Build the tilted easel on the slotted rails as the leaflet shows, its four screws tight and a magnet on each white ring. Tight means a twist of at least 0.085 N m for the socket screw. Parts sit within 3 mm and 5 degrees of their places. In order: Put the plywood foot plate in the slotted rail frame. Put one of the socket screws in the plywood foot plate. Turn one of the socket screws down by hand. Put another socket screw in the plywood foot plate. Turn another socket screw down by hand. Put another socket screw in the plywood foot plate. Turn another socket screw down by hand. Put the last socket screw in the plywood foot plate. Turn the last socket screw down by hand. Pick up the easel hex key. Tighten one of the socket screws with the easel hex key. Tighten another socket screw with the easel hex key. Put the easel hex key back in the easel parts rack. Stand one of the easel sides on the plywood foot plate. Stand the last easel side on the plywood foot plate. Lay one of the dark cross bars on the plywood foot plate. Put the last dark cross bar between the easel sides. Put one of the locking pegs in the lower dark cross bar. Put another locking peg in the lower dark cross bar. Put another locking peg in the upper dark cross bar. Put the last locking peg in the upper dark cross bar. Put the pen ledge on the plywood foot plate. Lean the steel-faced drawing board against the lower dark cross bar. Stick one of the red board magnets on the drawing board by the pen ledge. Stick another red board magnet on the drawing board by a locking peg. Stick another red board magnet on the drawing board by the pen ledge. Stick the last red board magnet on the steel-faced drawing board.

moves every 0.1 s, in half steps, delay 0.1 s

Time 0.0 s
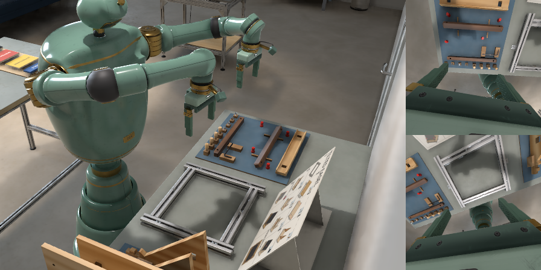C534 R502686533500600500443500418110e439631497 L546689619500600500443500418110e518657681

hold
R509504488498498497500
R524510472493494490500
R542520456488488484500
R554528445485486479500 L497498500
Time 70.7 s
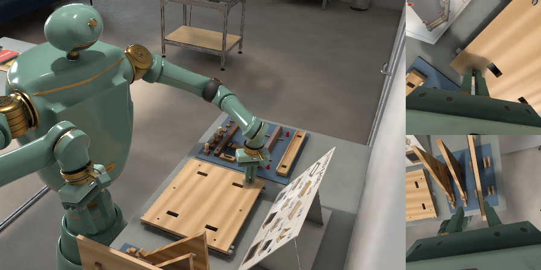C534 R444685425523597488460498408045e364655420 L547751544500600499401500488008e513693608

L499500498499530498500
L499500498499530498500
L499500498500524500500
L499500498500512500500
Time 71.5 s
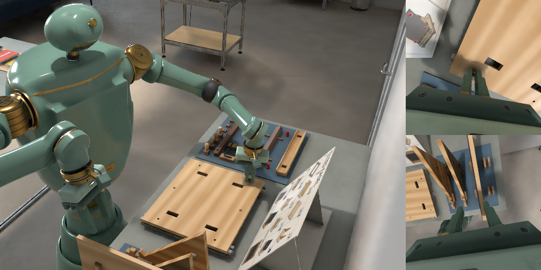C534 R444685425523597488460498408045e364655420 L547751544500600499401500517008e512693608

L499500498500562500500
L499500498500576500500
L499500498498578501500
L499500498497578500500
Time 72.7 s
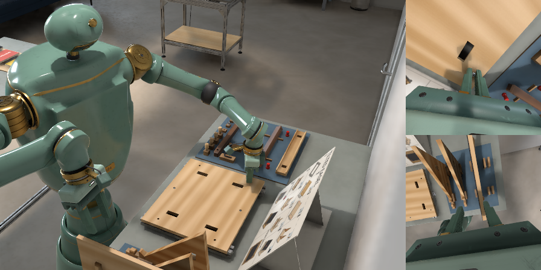C534 R444685425523597488460498408045e364655420 L547751545499600500506500600008e511695608

L500500500500578500500
L500500500498578501500
L500500500500578500500
L502500499499580498500
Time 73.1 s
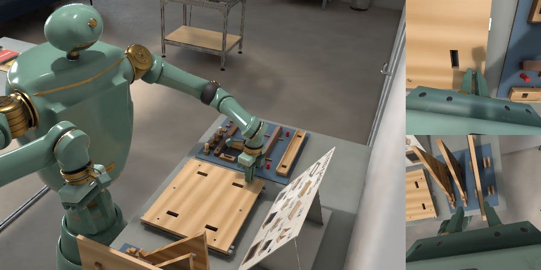C534 R444685425523597488460498408045e364655420 L548751545499600500566500575008e511696608

L502500499499574498500
L499500498500546500500
L499500498
hold
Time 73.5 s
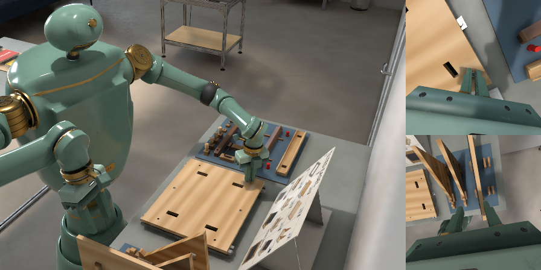C534 R444685425523597488460498408045e364655420 L548751545500600500593500537008e511696608

hold
L500498500500500500507
hold
hold
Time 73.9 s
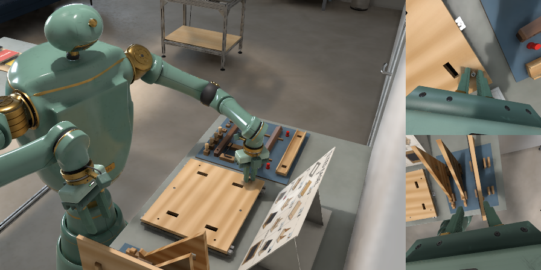C534 R444685425523597488460498408045e364655420 L548751545500600501594500534015e511696607

L498500501
hold
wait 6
L500498500500486500500
L500498500500462500500
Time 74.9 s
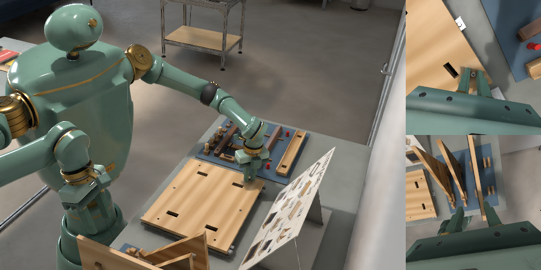C534 R444685425523597488460498408045e364655420 L548751545500600501594500534015e511696608

L500500500500444500500
L500500500500436500500
L500500500500436500500
L500498500500438500500
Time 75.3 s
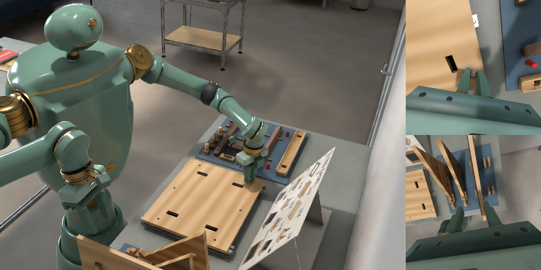C534 R444685425523597488460498408045e364655420 L548751545499600501576500565015e511696607

L500498500500438500500
L500498500500438500500
L498500501500438500500
L498500501500438500500
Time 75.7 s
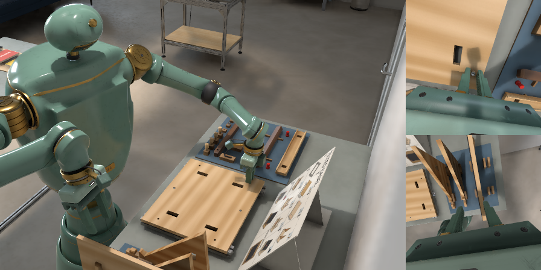C534 R444685425523597488460498408045e364655420 L548751545499600500539500592015e512695608

L499498498500438500500
L499498498500436500500
L500500500500436500500
L500500500498438501500
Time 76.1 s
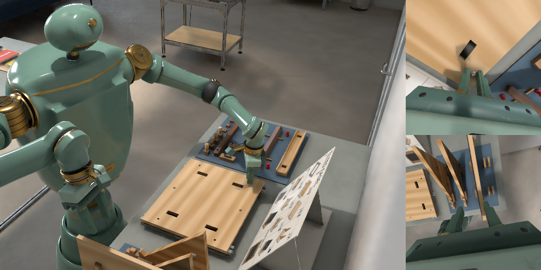C534 R444685425523597488460498408045e364655420 L548751545499600500493500600015e512694608

L500498500498438501500
L498498501500438500500
L498498501500438500500
L500500500500436500500
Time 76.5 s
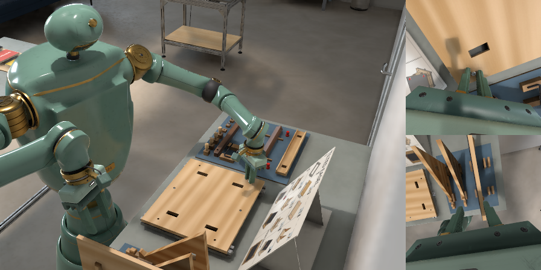C534 R444685425523597488460498408045e364655420 L548751545499600499449500586015e512693608

L500500500501436502500
L498500501501438502500
L498498501500438500500
L500498500500438500500
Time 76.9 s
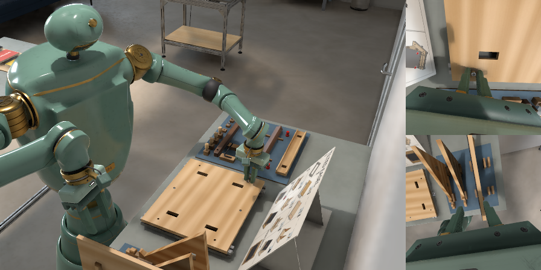C534 R444685425523597488460498408045e364655420 L547751545499600499416500554015e513692608

L500498500500438500500
L499500498500438500500
L500500500500438500500
L498498501500438500500
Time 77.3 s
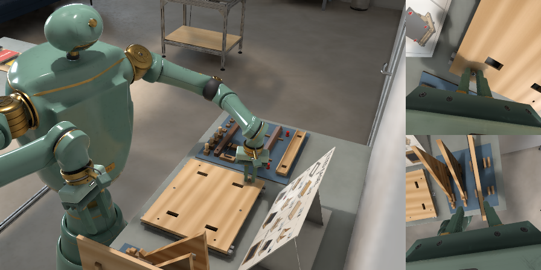C534 R444685425523597488460498408045e364655420 L547751545500600499401500510015e513691609

L498498501500438500500
L500500500500452500500
L501500502500476500500
hold
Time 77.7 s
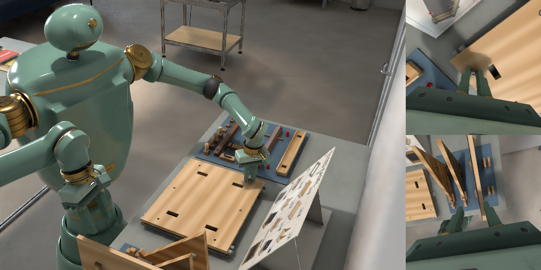C534 R444685425523597488460498408045e364655420 L547751545500600499405500469015e514691609

hold
hold
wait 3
L499498498498500501496
hold
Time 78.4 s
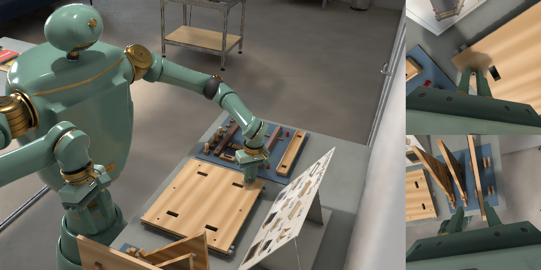C534 R444685425523597488460498408045e364655420 L547751545500600499406500466015e514691609

L498498501500500500497
hold
L498500501500500500497
hold
